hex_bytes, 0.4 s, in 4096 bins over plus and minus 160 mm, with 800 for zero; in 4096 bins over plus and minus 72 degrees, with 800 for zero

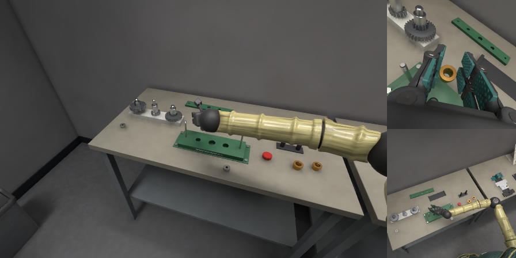R 24 532 726, -17 54 82, 98 0 20, 31. Base. Head 24 40. Camera 658, 0 64 77, 100 0 0

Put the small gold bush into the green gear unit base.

61078073A8107F97E8FF7800800800800800
